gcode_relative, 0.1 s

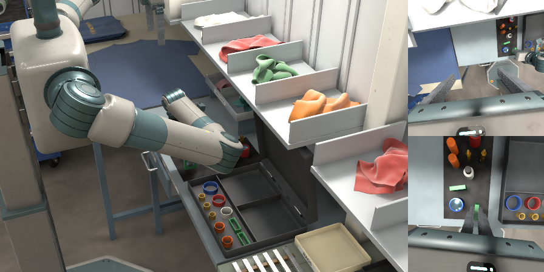R 451 101 56, 17 -2 -99, -9 -100 0, 11. L 439 407 417, 0 0 -100, 0 -100 0, 128. Base. Camera 7 -1286 1191, 28 77 -58, 94 -35 -2

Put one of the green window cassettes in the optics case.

T1 G91 G1 X1.1 Y-10.2 Z9.8 A0.1 B0.0 C2.5 S8.8
